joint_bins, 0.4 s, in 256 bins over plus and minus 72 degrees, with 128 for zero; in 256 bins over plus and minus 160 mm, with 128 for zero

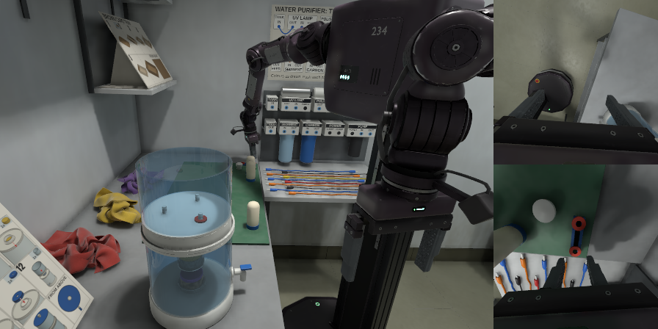R joints 35 84 -148 54 17 34 -59, -30 -718 826, -16 6 -98, -30 -95 -1, 38. L joints 124 66 -135 122 -71 4 -148, 383 298 1048, 0 0 -100, 94 -33 0, 110. Torso joints 858. Base. Camera 726 469 1322, -48 -80 -36, -86 50 3

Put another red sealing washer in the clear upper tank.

101 117 142 115 143 126 144 88 128 128 128 128 128 128 128 255 127 128 128 128
